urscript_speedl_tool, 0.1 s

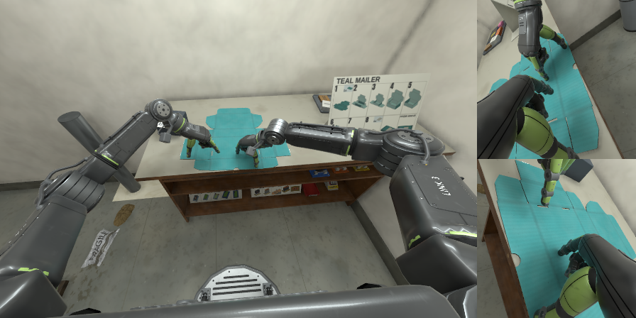R 35 517 457, 0 100 1, -72 0 70, 64, tips 16 -7 123, 16 100 125, 6 44 75, -10 40 66, -21 39 59. L -140 473 445, 0 100 0, -98 0 -20, 72, tips 15 12 123, 15 -106 124, 6 -43 74, -10 -40 66, -21 -39 60. Base. Head -4 49. Camera 1352, 0 75 66, 100 0 0

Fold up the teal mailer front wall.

speedl(in_tool([0.025, -0.026, 0.005, -0.01, 0.02, -0.05]), a=5) # right
rq_move(89) # right
set_thumb([0.000, 0.000, 0.000]) # right
set_index([0.000, 0.000, 0.000]) # right
set_middle([0.000, 0.000, 0.000]) # right
set_ring([0.000, 0.000, 0.000]) # right
set_little([0.000, 0.000, 0.000]) # right
speedl(in_tool([0.000, 0.000, 0.000, 0.00, 0.00, 0.00]), a=5) # left
rq_move(64) # left
set_thumb([0.000, 0.000, 0.000]) # left
set_index([0.000, 0.000, 0.000]) # left
set_middle([0.000, 0.000, 0.000]) # left
set_ring([0.000, 0.000, 0.000]) # left
set_little([0.000, 0.000, 0.000]) # left
set_base([0.000, 0.000, 0.00])
set_head([0.00, 0.00])
